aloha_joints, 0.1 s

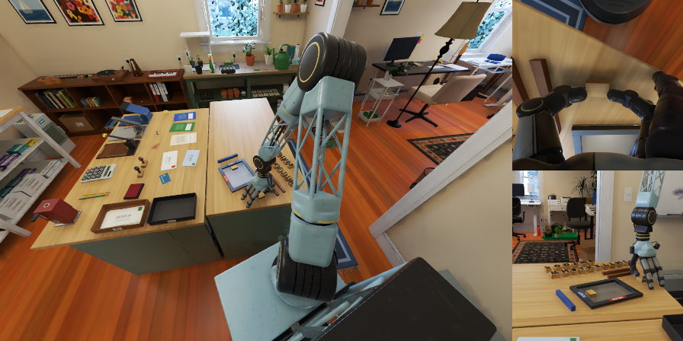R joints 37 36 24 132 -37 19 -75, 508 -116 15, -1 5 -100, -5 100 5, 32, tips 0 -29 158, 30 100 173, 0 26 160, -30 101 174. Torso joints 555. Camera 11 167 846, 60 -31 -74, -45 -89 0
[0.653, 0.632, 0.423, 2.305, -0.647, 0.333, -1.304, 0.21, 0.000, -0.029, 0.158, 0.030, 0.100, 0.173, 0.000, 0.026, 0.160, -0.030, 0.101, 0.174, 0.555]

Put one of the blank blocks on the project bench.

[0.652, 0.632, 0.422, 2.305, -0.647, 0.332, -1.303, 0.25, 0.000, -0.033, 0.158, 0.030, 0.100, 0.173, 0.000, 0.030, 0.160, -0.030, 0.100, 0.174, 0.555]
